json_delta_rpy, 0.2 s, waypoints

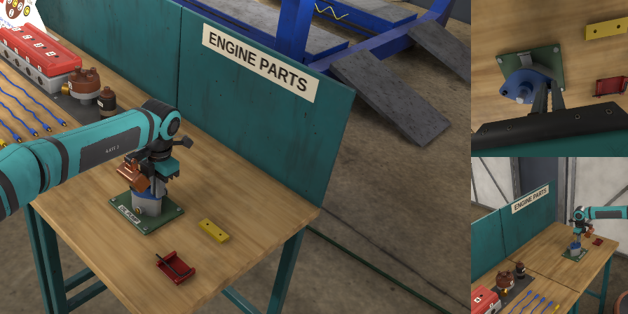R 529 342 94, 0 0 -100, 44 -90 0, 9. Camera 267 -564 930, 37 71 -60, 91 -39 11

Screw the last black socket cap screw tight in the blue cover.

{"arm": {"position": {"x": 0.1, "y": 0.5, "z": 0.6}, "rotation": {"roll": -0.1, "pitch": 0.0, "yaw": -11.0}, "grip": 0.00}}
